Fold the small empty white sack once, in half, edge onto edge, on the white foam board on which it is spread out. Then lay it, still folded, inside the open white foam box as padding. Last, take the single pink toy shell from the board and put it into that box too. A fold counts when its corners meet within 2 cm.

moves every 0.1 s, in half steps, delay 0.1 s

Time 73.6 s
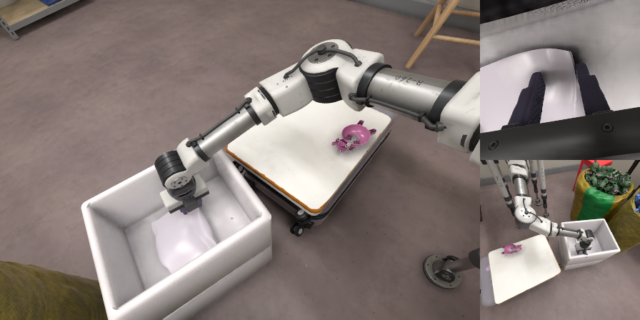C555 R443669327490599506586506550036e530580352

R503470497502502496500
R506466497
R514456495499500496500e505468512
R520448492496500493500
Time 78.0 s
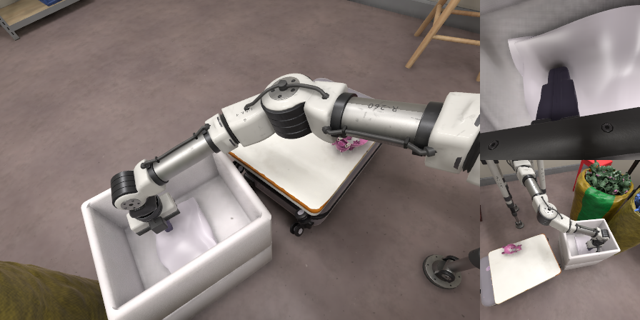C555 R429670312501600500587500550000e511583335

R511500479e503494506
R512498481e503496506
R512500478e504498504
R512500478
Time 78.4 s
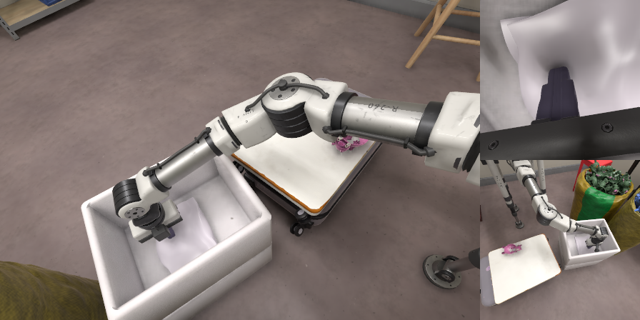C555 R431670307500600500587500550000e512583335

R512500481
R508500488
hold
hold
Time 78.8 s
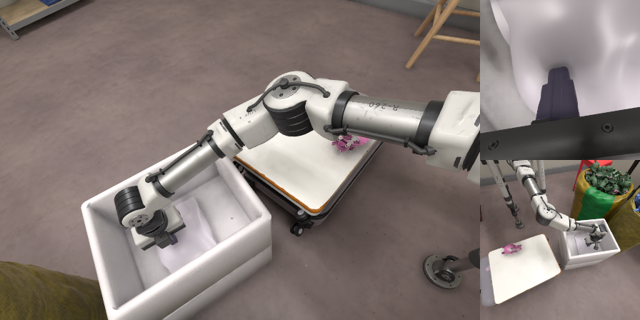C555 R433670303500600500587500550000e512583336

hold
R500502500494500497500
R500504500483500491500
R500506500476500486500
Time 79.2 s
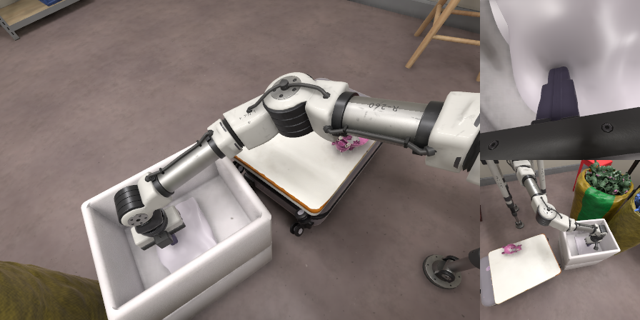C555 R433671303502600497587500550000e512583336

R500508500474500483500
R500508497479500486500
hold
hold
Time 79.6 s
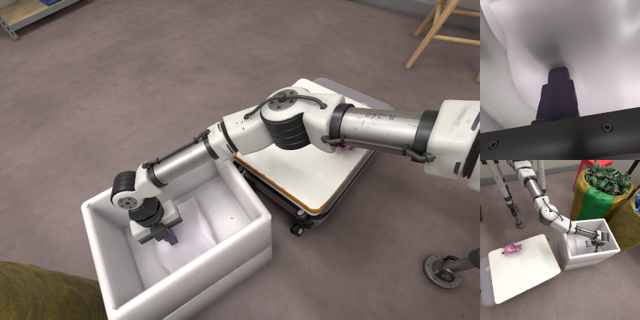C555 R433671303512597481587499550000e511587332

hold
R503504497
R507502490
R511502485
R512500481
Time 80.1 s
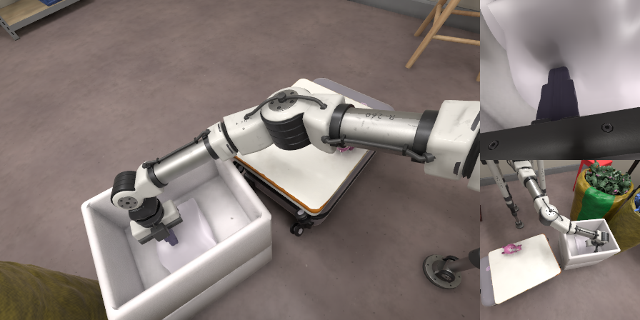C555 R433671303512597481587499550000e511587332

R512500481
R512500481
R512498481
R512498481
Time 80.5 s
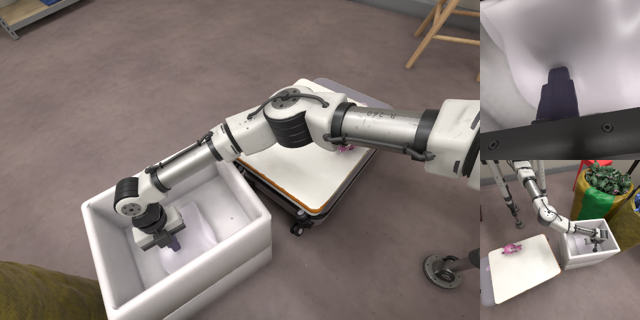C555 R436671298512597481587499550000e512588333

R509498486
hold
hold
hold
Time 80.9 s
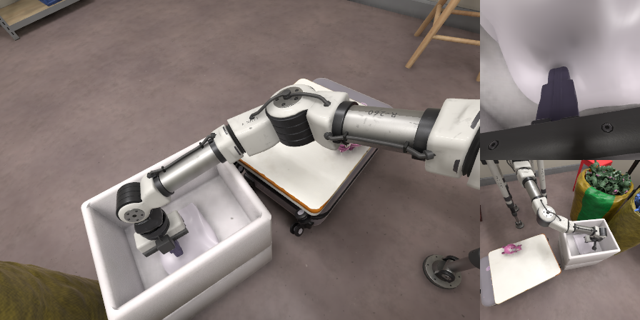C555 R438671296512598481587499550000e513588334

R502500496499500499500
R505502490
R505502487496502498500
R503502489
R505502490496500498500
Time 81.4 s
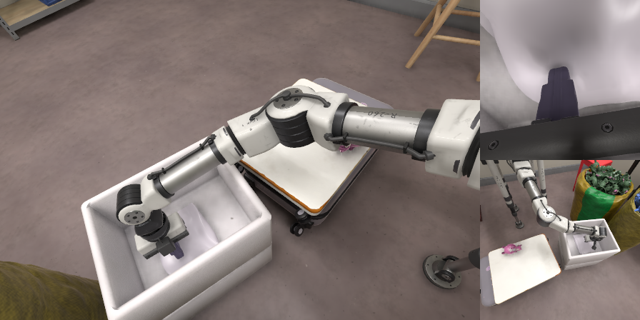C555 R438671294513597480587499550000e513589334

R506502489
R505502493499500499500
hold
hold
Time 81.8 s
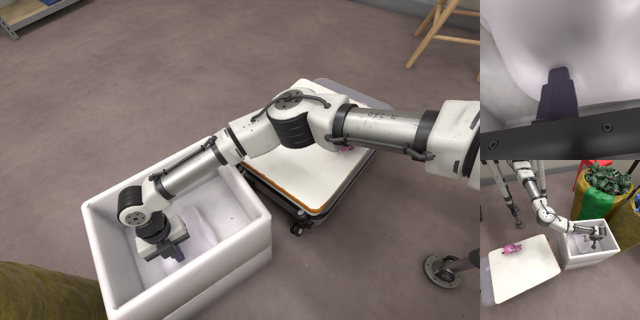C555 R439671292513597478587499550000e514589334

R500490500
R500476500
R497462503
R498452504503500500500e499470514
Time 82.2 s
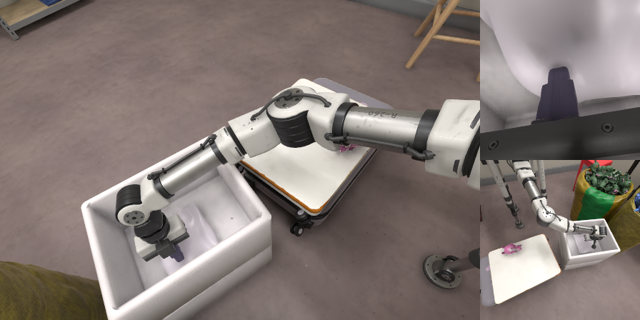C555 R439669292513597478587499550000e514589335

R497426508507500505500e500452524
R498400513510498507510e504440531
R499390520512494508500e506434530
R499390523514488509521e509434527
